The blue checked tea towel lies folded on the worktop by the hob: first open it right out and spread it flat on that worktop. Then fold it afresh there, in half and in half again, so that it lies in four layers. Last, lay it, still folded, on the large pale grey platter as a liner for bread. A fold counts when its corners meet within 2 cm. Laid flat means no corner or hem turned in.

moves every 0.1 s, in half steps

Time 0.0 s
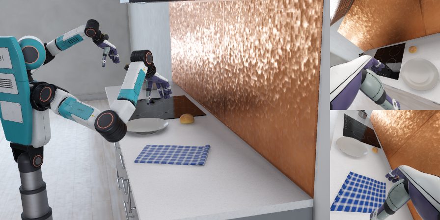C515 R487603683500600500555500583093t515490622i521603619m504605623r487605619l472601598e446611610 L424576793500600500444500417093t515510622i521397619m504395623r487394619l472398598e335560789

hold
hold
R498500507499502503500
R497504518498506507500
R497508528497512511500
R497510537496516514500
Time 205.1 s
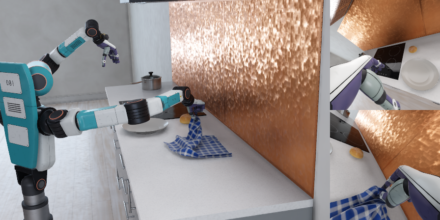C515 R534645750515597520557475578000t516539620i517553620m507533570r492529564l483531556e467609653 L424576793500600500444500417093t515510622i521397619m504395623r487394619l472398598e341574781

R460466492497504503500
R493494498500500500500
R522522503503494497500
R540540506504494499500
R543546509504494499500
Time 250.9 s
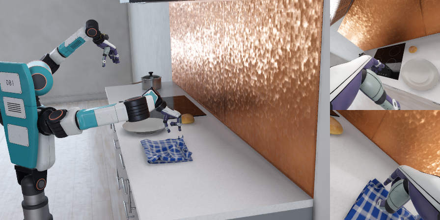C515 R508659744502600500599498516022t515519622i515576623m507536587r492531578l481532570e467607658 L424576793500600500444500417093t515510622i521397619m504395623r487394619l472398598e341574781

R538506540501492504500
R513504513
hold
hold
hold
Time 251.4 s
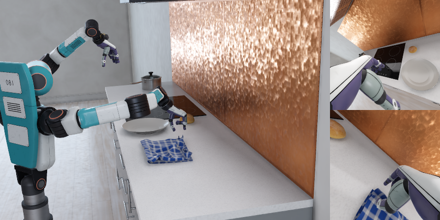C515 R513660749500600500598500520022t515519622i515576623m507536587r492531578l481532570e467606664 L424576793500600500444500417093t515510622i521397619m504395623r487394619l472398598e341574781

hold
hold
hold
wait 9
R505516496
R513532494
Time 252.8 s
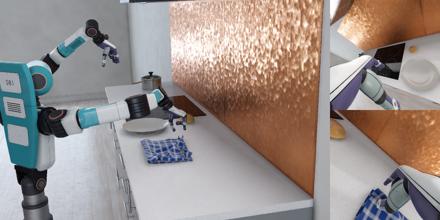C515 R513662749501600500598499520022t515519622i515576623m507536587r492531578l481532570e468607664 L424576793500600500444500417093t515510622i521397619m504395623r487394619l472398598e342574781

R513538494
R508532498
R504526499500500500500
R499522498
R499512498
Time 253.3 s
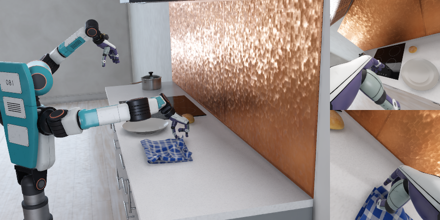C515 R515670748500600500598500520022t515519622i515576623m507536587r492531578l481532570e468610664 L424576793500600500444500417093t515510622i521397619m504395623r487394619l472398598e341574781

hold
hold
Rt500502500i500491500
Rt500505500i501488499
Rt500505500i501490499
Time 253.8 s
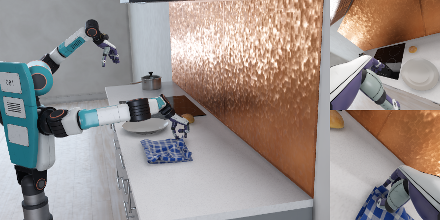C515 R516671748500600500598500520014t515522622i515566623m507536587r492531578l481532570e468610664 L424576793500600500444500417093t515510622i521397619m504395623r487394619l472398598e341574781

Rt500505500
Rt500505500i500499500
Rt500505500
Rt500505500
Rt500506500i500497500
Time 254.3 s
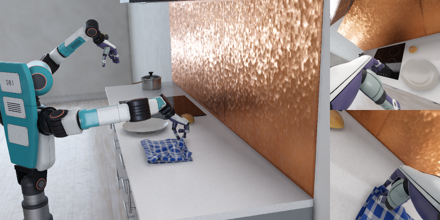C515 R516671748500600500598500520006t515529622i516564622m507536587r492531578l481532570e468610664 L424576793500600500444500417093t515510622i521397619m504395623r487394619l472398598e342574781

Rt500506499i501496499
Rt500506499i501495499
Rt500505500
Ri499504501
Rt500503500
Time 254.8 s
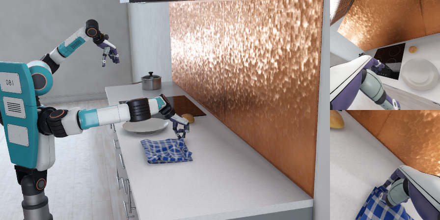C515 R516671748500600500598500520000t515537622i516561622m507536587r492531578l481532570e468610664 L424576793500600500444500417093t515510622i521397619m504395623r487394619l472398598e342574781

Rt500504500i500503501
Rt500505500i501497500
Ri501495499
Rt499505500i500495499
Rt500505499
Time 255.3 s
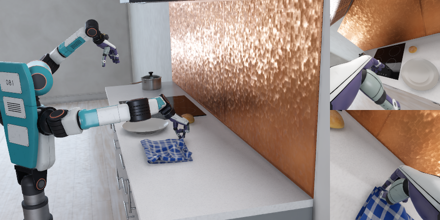C515 R516671748500600500598500520000t515540623i516558621m507537588r492531578l481532570e468610664 L424576793500600500444500417093t515510622i521397619m504395623r487394619l472398598e342574781

Rt500506499i500498499
Rt500507499i501496499
Ri500498500
Rt499508498i499507501
Ri499504501
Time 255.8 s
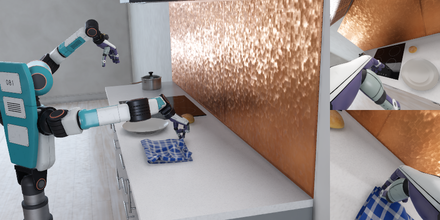C515 R516671748500600500598500520000t516541624i516560622m506538588r492531578l481532570e468610664 L424576793500600500444500417093t515510622i521397619m504395623r487394619l472398598e342574781

Rt499507498i500499500
Ri501496499m500498499
Ri501496499
Ri500497499
Ri500499500
Rt499504498
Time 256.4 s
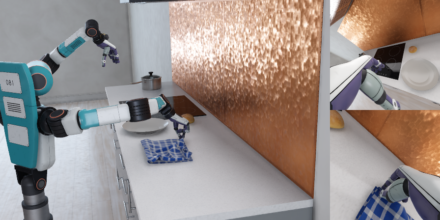C515 R516671748500600500598500520000t516541624i517557621m506538588r492531578l481532570e468610664 L424576793500600500444500417093t515510622i521397619m504395623r487394619l472398598e342574781

hold
Ri500497499
Rt499503499i501496499
hold
Ri500498500
Rt499504498i500497499
Ri500496499
hold
Rt499503498
Ri501496499
Ri500499500
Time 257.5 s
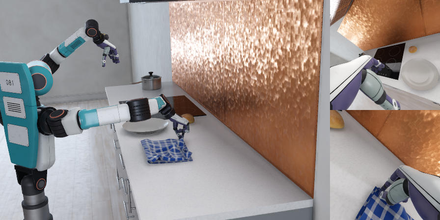C515 R516671748500600500598500520000t515538623i517553620m506537587r492531578l481532570e468610664 L424576793500600500444500417093t515510622i521397619m504395623r487394619l472398598e342574781

Rt501516494i502489496m500499498r500500498l501500499
Rt503527488i504479490m500498496r500499496l502499496
Rt504533481i506472484m500498496r500499496
Rt504533481i506471484m500498496r500499496l502499496
Ri506472484m500498496r500499496l502499496
Rm500498496r500499496l501499496
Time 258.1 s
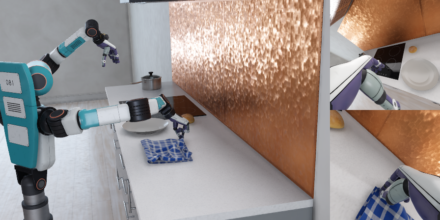C515 R516671748500600500598500520000t515540622i517552620m506536584r492530572l483531564e468610664 L424576793500600500444500417093t515510622i521397619m504395623r487394619l472398598e342574781

Rm500498496r500499496l501499496
Rm501498496r500499496l501500497
Rm501498496r500499496l501500497
R498498501m500498496r500499496
R499490503m500498496r500500496l500501498
R500480506
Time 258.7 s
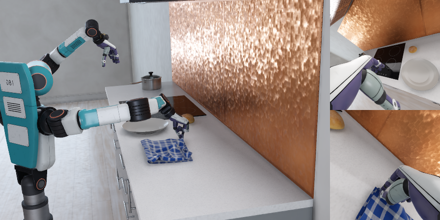C515 R516669749500600500598500520000t515540622i517552620m506535582r492528566l483531558e468610664 L424576793500600500444500417093t515510622i521397619m504395623r487394619l472398598e342574781

R499476509m501499496r500500497l500501499
R499478511m501499496r500500497
R501482516m500499496
R501488523m500499496
R502492527m500499496r499501498e497486530
